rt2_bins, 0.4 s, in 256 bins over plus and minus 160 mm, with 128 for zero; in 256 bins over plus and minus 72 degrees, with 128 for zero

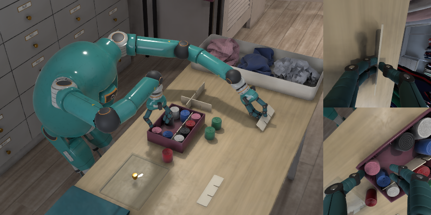R 437 -61 93, 4 4 -100, 65 76 6, 55, tips 0 -37 145, 12 36 147, -12 36 147. L 843 241 33, 70 -6 -71, 71 -6 70, 0, tips 0 10 145, 12 -5 147, -12 -6 146. Base. Camera 1045 -1312 1262, -34 71 -62, 91 41 -2

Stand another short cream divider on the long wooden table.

0 129 128 111 128 128 129 142 128 128 128 128 128 128 128 128 128 128 129 127 128 128 128 255 128 139 132 128 119 132 128 119 131 128 128 128
